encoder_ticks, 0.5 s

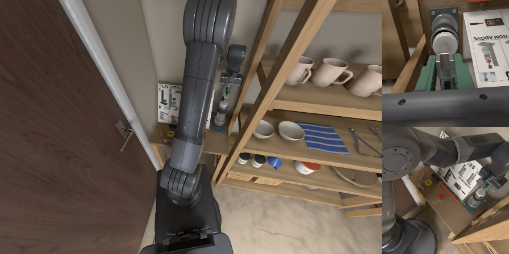R joints 28 36 73 0 71 -10, 507 -311 325, 0 0 -100, 31 95 0, 23. Torso joints 498. Camera -93 -12 794, 62 -9 -78, -14 -99 0
2367,2462,2874,2051,2853,1934,23,498

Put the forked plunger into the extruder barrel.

2367,2480,2897,2051,2812,1934,0,498
